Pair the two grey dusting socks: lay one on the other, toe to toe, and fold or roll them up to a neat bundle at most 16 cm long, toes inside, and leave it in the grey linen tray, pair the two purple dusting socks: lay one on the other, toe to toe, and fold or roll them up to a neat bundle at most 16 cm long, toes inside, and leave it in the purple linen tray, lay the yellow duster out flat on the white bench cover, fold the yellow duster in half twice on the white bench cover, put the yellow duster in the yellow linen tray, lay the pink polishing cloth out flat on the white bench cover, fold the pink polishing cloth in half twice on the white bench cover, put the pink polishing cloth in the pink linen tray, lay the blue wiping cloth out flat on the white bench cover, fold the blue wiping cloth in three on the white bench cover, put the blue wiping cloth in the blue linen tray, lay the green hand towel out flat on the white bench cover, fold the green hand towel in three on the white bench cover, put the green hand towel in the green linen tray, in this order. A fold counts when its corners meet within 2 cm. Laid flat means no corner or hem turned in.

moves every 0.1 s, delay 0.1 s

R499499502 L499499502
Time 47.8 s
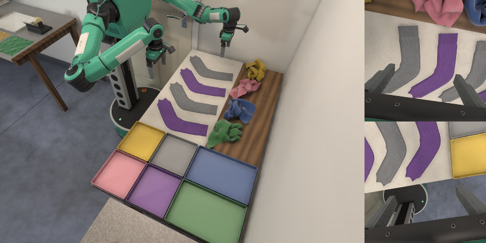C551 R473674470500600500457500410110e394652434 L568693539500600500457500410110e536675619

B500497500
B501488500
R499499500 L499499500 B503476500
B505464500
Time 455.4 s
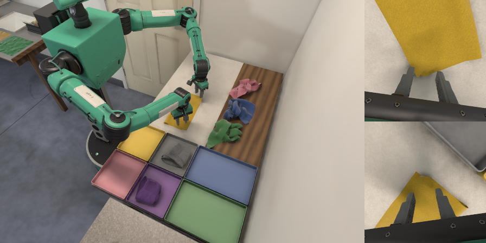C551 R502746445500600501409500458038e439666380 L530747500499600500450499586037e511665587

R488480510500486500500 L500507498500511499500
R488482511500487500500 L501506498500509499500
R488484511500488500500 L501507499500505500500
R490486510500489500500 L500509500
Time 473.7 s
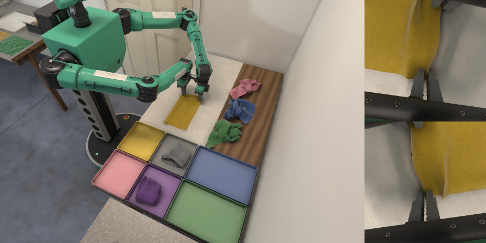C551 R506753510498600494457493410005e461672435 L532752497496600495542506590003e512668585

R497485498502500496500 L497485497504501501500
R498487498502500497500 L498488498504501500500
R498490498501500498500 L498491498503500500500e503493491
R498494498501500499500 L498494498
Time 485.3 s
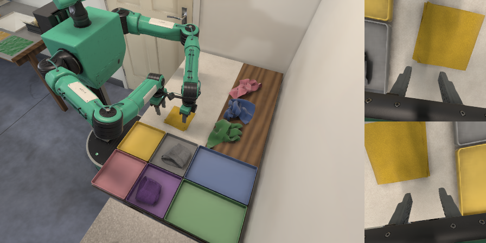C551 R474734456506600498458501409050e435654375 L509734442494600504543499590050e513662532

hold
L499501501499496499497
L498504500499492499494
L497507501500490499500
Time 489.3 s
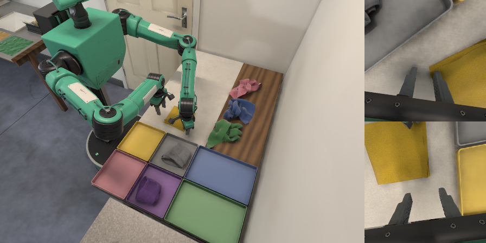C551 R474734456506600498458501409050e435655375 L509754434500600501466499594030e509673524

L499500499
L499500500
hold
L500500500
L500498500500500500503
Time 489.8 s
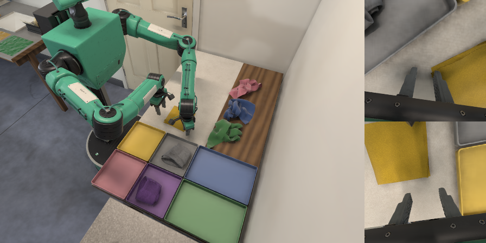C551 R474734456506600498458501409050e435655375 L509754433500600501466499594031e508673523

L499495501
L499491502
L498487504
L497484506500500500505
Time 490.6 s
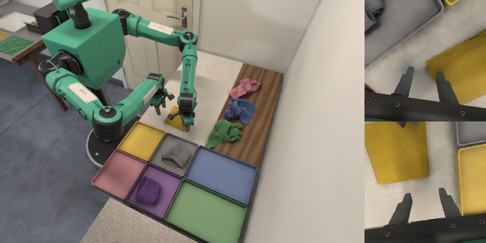C551 R474734456506600498458501409050e435655375 L508747436500600501466499594042e510668526

L496490511
L497492509
L498496506
L499499503500500500506
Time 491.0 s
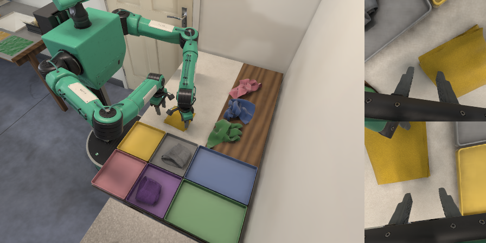C551 R474734456506600498458501409050e435655375 L507743440500600501466499594042e512666530

hold
L499499500500500500496
L499499500
hold
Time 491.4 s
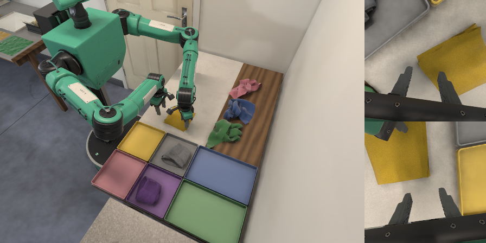C551 R474734456506600498458501409050e435655375 L506743441500600501466499594044e512666531

hold
L503494503499499500500
L507488506499498499504
L512483510499496499500
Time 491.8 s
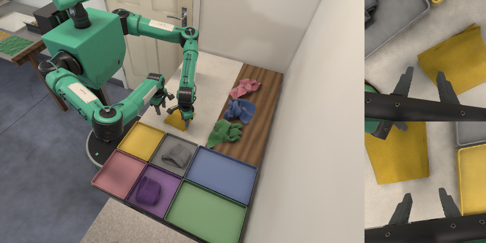C551 R474734456506600498458501409050e435655375 L508741442500600500465500594046e513665533

L514483512499495499503
L518482517498494498500
L520483520498494498500e505489523
L525482524498493498500e505489526
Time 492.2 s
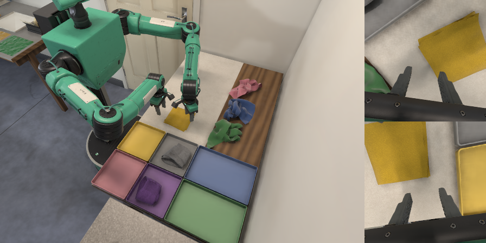C551 R474734456506600498458501409050e435655375 L514735447502600498458503591049e514662538

L528483525497492498504e504490528
R502500503 L531485528497491497500
R507500505499500501503 L533486531497491497500
R510502507 L534488534498491497500
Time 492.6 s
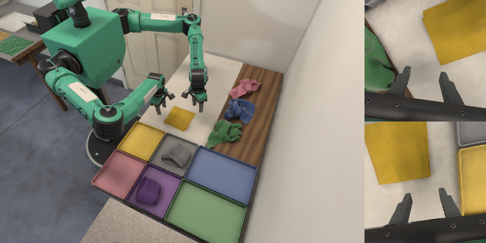C551 R474734457506600498458501409051e435654376 L526728458506600494448508585053e516657551

R512500508500500501495 L537488536497490497504
R514501510 L538489537497489497500e499496534
R516502512 L538489537497489497500e497495532
R519503514500500501500 L539489537497490497500e497496528
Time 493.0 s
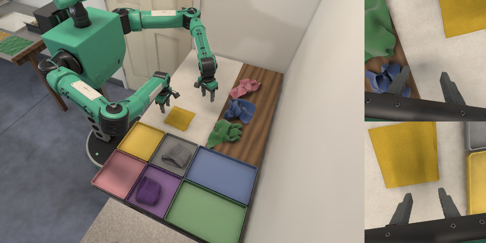C551 R480735461504600497458499409048e439656380 L542724473511599491436514576057e516656566

R521504514 L540490537497490497503e496498527
R522505514500500501500 L539491537497489497500e496500524
R521507513500500501503 L537494536497489497500e495502523
R521507512500500501500 L535494534497490497500e495501520
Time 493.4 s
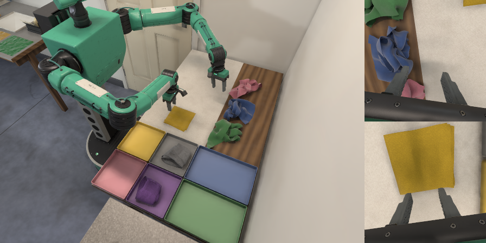C551 R489737467502600497458498409048e445658388 L559720489516598489426520564060e514654579

R520509512500500501494 L532495534498491497504e495501518
R519511511500500501500 L531495532498491497500e496503515
R518511510500500501500 L530495529497492497500e497502511
R517513509 L527498527498492497500e497501509
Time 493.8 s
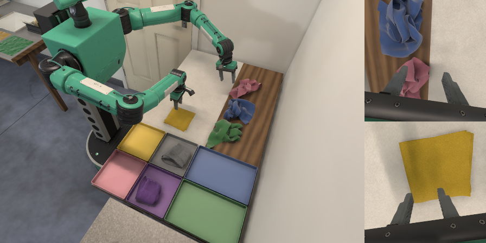C551 R499742472499600497458497409045e451662398 L575718504522597487419526552064e511655589

R515513507500500501500 L523499525498493498504
R511512505 L521497522498494498500
R508511503500500500503 L518497519499495498500
R505509502 L514497516499496498500
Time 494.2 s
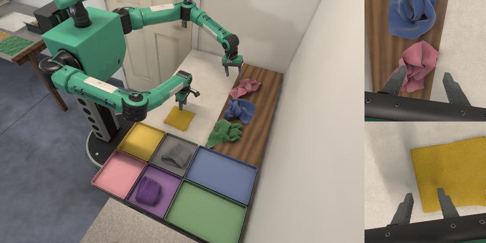C551 R505747475498600497458496410048e454666404 L584718514526596487415529544068e510655592

R503507502500500500496 L511497512499496499500
R501503501 L506498507
R500501500 L501499502500499499505
hold
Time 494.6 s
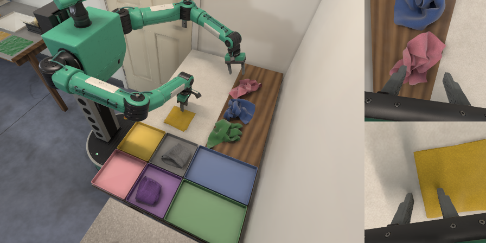C551 R506750475498600497458496409044e454667405 L588718517527595487414530540068e510656593

L498498499
L499498499500500500497
hold
hold
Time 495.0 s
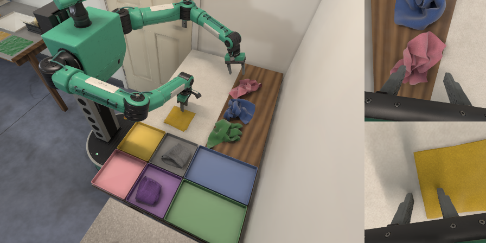C551 R506750475498600497458496410044e454668405 L588718517528595487414531540070e510656593

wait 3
R498498499 L498498499
L497498498
hold
R499499499
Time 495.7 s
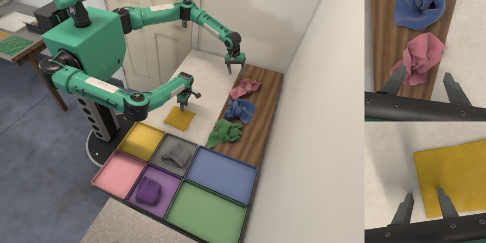C551 R506749475498600497458496410044e454667405 L588718517528595487414531540070e510656593

hold
R499500499500500500503
R499504499
R499509499500500500496
R499512499
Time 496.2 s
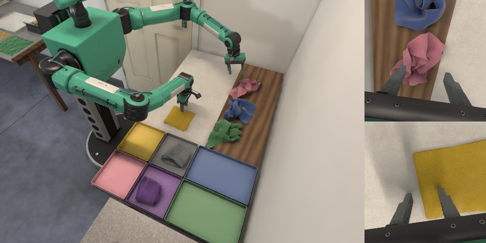C551 R506750475498600497458496410047e454668405 L588718517528595487414531540070e510656593

R499511499
R498507499
hold
hold
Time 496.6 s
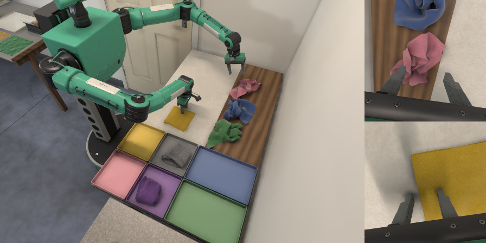C551 R506755475498600497458496410043e454670406 L588718517528595487414531540070e510656593

hold
R498500499500500500493
R498500497500500500487
R497499496
R497499496499500500481
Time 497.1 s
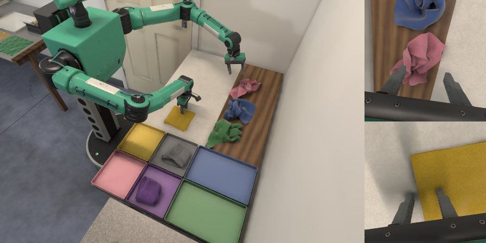C551 R506755474498600496458496409042e454670405 L588718517528595487414531540070e510656593

R497500496
R497500497499500501493
R497500496
R498501496499500501494
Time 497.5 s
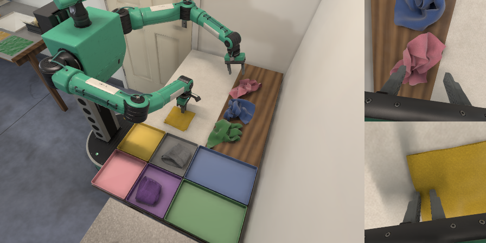C551 R505754473497600495458494410017e454670405 L588718517528595487414531540070e510656593

R497501495
R497501495499500500497
R497501495
R497501496
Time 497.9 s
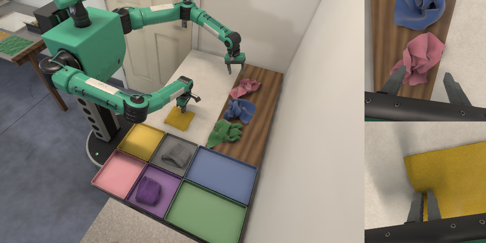C551 R505754472497600494458494410008e453670404 L588718517528595487414531540070e510656593

hold
hold
R498501499500500500495
hold
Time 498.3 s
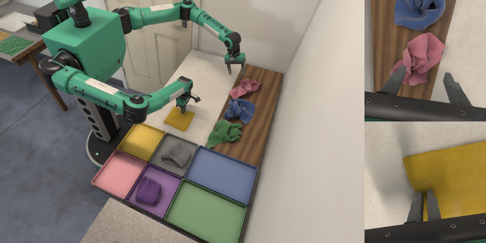C551 R505754471497600494458493410000e453669403 L588718517528595487414531540070e510656593

hold
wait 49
R498496497
R497491495501500499500
R497486493502500499500
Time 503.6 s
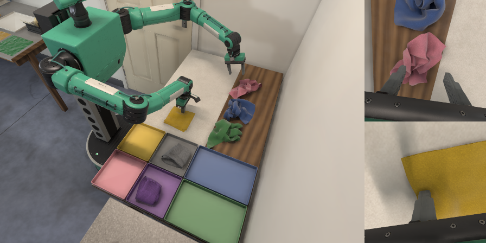C551 R504753470497600494458494410000e453669403 L588718517528595487414531540070e510656593

R496483492503500499500
R496481492503500499500
R496481492502500498500
R496483493502500499500
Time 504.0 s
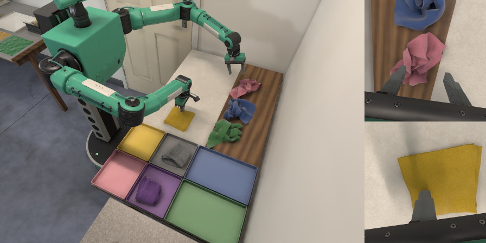C551 R503747467499600498458498409000e450666397 L587718517528595487414531540070e510656593

R496487494
R497492497501500500500
hold
hold
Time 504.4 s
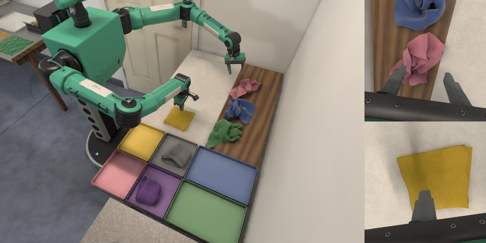C551 R502742465499600500458500409000e449663393 L588718517528595487414531540070e510656593

hold
R500503501500500500517
R501506504499500500533
R502510506
R503511508498500501529
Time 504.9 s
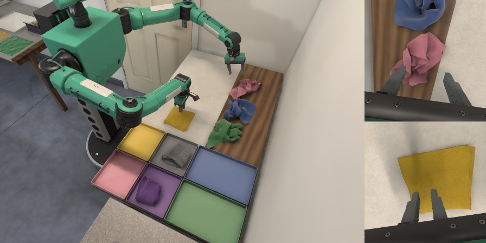C551 R503744467499600499458499409031e449664394 L588718517528595487414531540070e510656593

R503513509498500501500
R503514509498500501500
R502515508498500500500
R502513507498500500500
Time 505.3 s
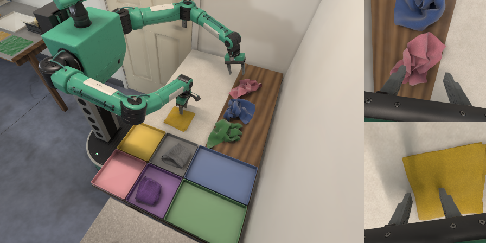C551 R505750470497600497458496410050e452667400 L588718517528595487414531540070e510656593

R501511505
R500509502
hold
R498501500
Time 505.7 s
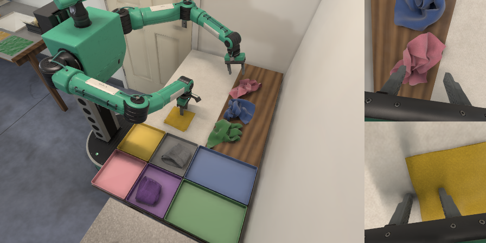C551 R506754472497600495458494410049e453670404 L587718517528595487414531540070e510656593

hold
hold
R498501499499500501494
R497501497499500501488
R497501496
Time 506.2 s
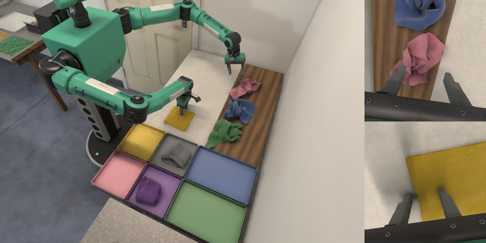C551 R506754472497600495458495410044e453670404 L588718517528595487414531540070e510656593

R496501495499500501493
R496502494498500501500
R497502494498500501493
R496502494498500501500
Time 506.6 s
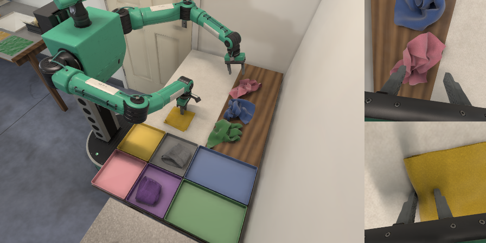C551 R505754471497600494458494410032e453670404 L588718517528595487414531540070e510656593

R496502494497501501492
R496502494497501502500
R496501494497500502494
R496502494497500502500
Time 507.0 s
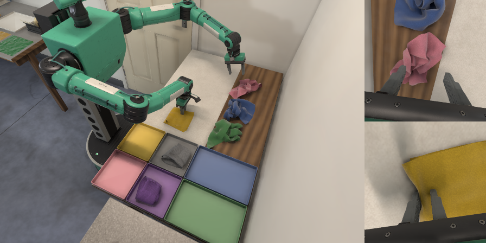C551 R504754470495600492457490410016e453669404 L587718517528595487414531540070e510656593

R496501495496500502495
R496501494496500502500
R496502495496500502494
R496502496497500501494
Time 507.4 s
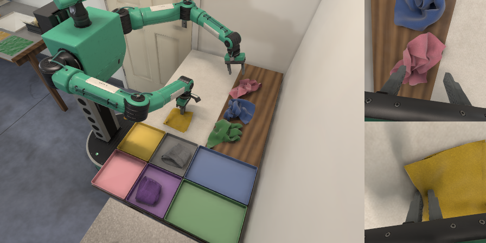C551 R504754469493599487458486410004e454669406 L588718517528595487414531540070e510656593

R497501497498500501500
hold
hold
hold
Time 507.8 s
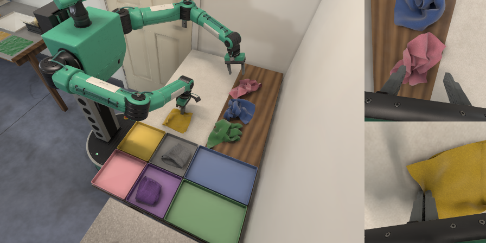C551 R504754468493599485458484411002e454668406 L588718517528595487414531540070e510656593

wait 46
R497498496500501500500
R496495494501501499500
R495490493503500499500
R495487492504500499500
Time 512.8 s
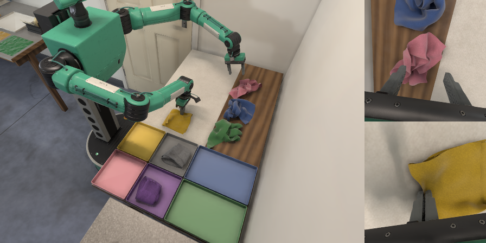C551 R503754467493599486457485411002e453667403 L588718517528595487414531540070e510656593

R494484490504500498500
R493481489505500497500
R492478488506500497500
R491475486506500497500
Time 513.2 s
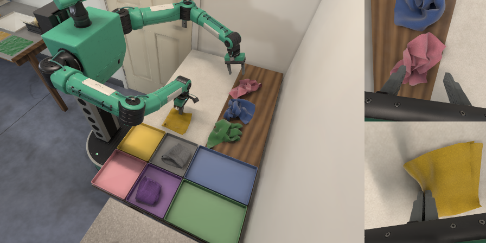C551 R501748463496600492457491410002e450665396 L588718517528595487414531540070e510656593

R491473483505500498500
R490470482504500498500
R489468481
R487466480501500500500
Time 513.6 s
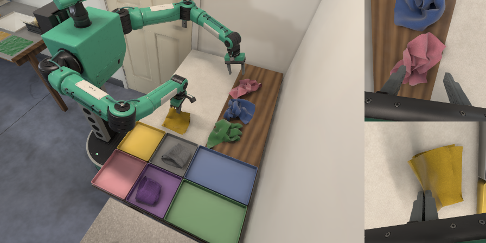C551 R498737457500600499457499410002e443659385 L588718517528595487414531540070e510656593

R486466479e483479480
R484467479e482479481
R481468477
R477472476
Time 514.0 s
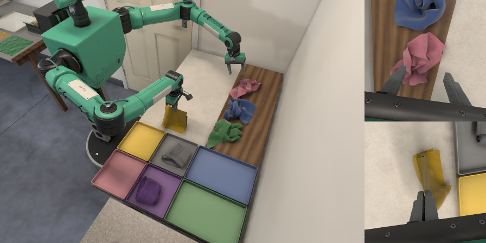C551 R492723448500600500457500410002e436650376 L588718517528595487414531540070e510655593

R474474475
R470480473
R467485470
R466489468
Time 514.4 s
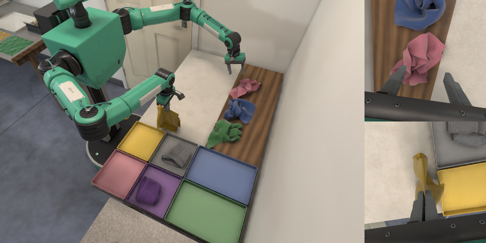C551 R480712437500600500457500410002e420644363 L587718517528595487414531540070e510656593

R465493467e459497475
R464496467e457498477
R464499468e456501479
R466500469
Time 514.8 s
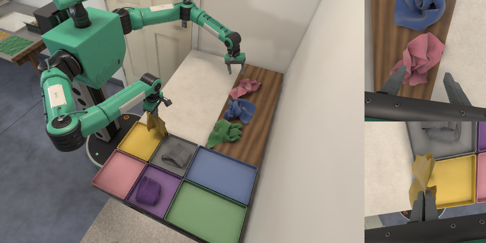C551 R468710425500600500457500410002e406643355 L587718517528595487414531540070e510656593

R468501470
R469502472
R472502473
R475502475
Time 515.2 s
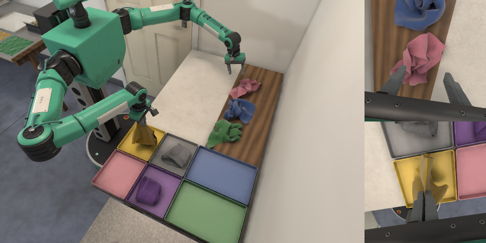C551 R455710412500600500457500410002e387646348 L587718517528595487414531540070e510656593

R477502477
R479501479e469502496
R482501480
R484501482
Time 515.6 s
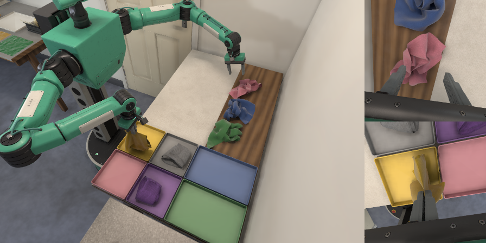C551 R445711402500600500457500410002e371648345 L587718517528595487414531540070e510656593

R486502485
R489501488
R491501490
R492500493
